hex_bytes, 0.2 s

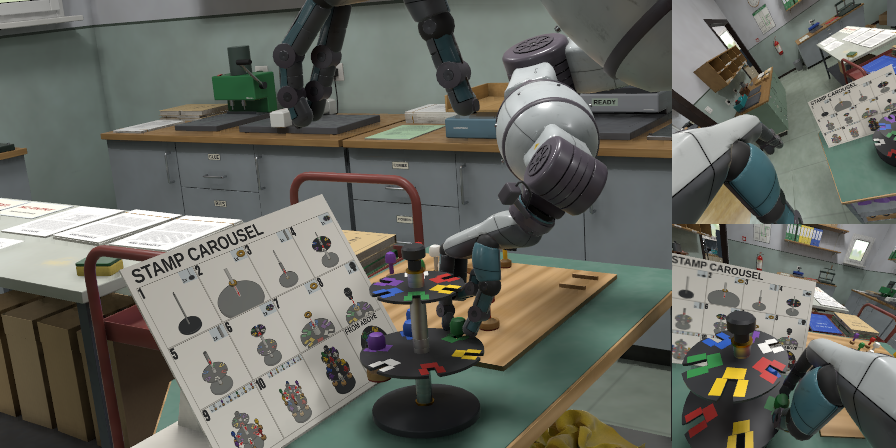R 130 473 1237, -27 94 -21, -60 0 80, 10, tips 21 37 153, 24 77 155, 9 56 79. L 32 102 816, 0 100 0, 93 0 -37, 119, tips 21 14 152, 30 -130 154, 6 -130 154. Base. Camera 590, -2 25 97, 100 10 0

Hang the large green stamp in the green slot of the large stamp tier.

8478618178758016AAFFF800800800800800800800800800800800800800800800000800800800800800800800800800800800800
